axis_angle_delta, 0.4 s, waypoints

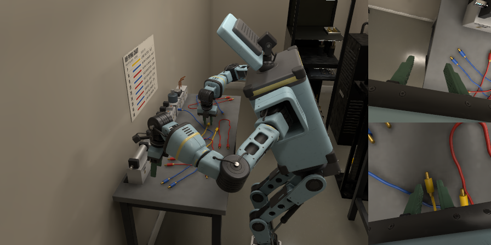R 411 -255 25, -2 -26 -97, -100 8 0, 28. L 503 439 189, 16 0 -99, -1 -100 0, 60. Base. Camera 148 1340 916, 22 -85 -48, -97 -23 -4

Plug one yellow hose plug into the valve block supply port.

right position: 0.0 0.0 -1.3; rotation: 0.81 0.17 0.56 0.3; gripper: 0.0
left position: 0.0 0.0 0.0
base: 0.0 0.0 0.0
